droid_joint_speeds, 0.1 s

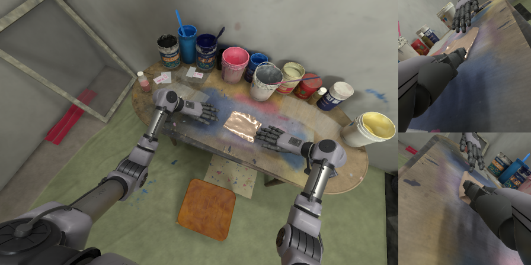R joints 31 8 75 57 -91 -71, 578 -177 496, 6 24 -97, 23 94 25, 23, tips 56 104 74, 30 139 102, 5 145 112, -20 141 102, -44 122 85. L joints 25 10 84 56 -86 -62, 568 190 495, 10 -23 -97, -37 89 -25, 19, tips 56 -104 74, 30 -143 97, 5 -133 119, -20 -147 95, -44 -122 85. Torso joints 106. Base. Camera 215 25 1197, 38 18 -91, 42 -91 0

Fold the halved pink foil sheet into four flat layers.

[0.39, -0.05, -0.45, -0.13, 0.15, 0.08, 0.70, 0.000, 0.000, 0.000, 0.000, 0.000, 0.000, 0.000, 0.028, -0.030, 0.000, 0.000, 0.000, 0.000, 0.000, 0.000, 0.16, 0.11, -0.01, 0.08, 0.00, 0.17, 0.77, 0.000, 0.000, 0.000, 0.000, 0.000, 0.000, 0.000, -0.070, -0.050, 0.000, 0.000, 0.000, 0.000, 0.000, 0.000, 0.000, 0.000, 0.000, 0.00]
